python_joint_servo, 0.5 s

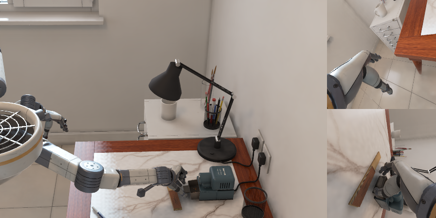R joints 48 84 -67 67 141 -32 -115, 481 -539 28, 49 -40 -77, 64 77 0, 50, tips 15 14 124, 24 79 125, 6 79 125, -10 40 66, -21 39 59. L joints 28 26 -43 136 12 -111 53, 372 80 40, 0 0 -100, -100 0 0, 96, tips 15 12 123, 21 -106 124, 4 -106 125, -13 -107 122, -28 -104 102. Torso joints 446. Camera -665 -1366 1252, 66 54 -53, 65 -76 3
right.servo_j([0.832, 1.462, -1.162, 1.164, 2.454, -0.551, -2.008])
right.gripper.move(0.050)
right.move_thumb(0.015, 0.014, 0.124)
right.move_index(0.024, 0.079, 0.125)
right.move_middle(0.006, 0.079, 0.125)
right.move_ring(-0.010, 0.040, 0.066)
right.move_little(-0.021, 0.039, 0.059)
left.servo_j([0.480, 0.454, -0.758, 2.381, 0.217, -1.933, 0.920])
left.gripper.move(0.096)
left.move_thumb(0.015, 0.012, 0.123)
left.move_index(0.021, -0.106, 0.124)
left.move_middle(0.004, -0.106, 0.125)
left.move_ring(-0.013, -0.107, 0.122)
left.move_little(-0.028, -0.104, 0.102)
torso.move(0.446)

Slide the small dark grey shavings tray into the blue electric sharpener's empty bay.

right.servo_j([0.856, 1.414, -1.148, 1.076, 2.434, -0.602, -2.021])
right.gripper.move(0.048)
right.move_thumb(0.015, 0.016, 0.124)
right.move_index(0.024, 0.078, 0.125)
right.move_little(-0.021, 0.038, 0.059)
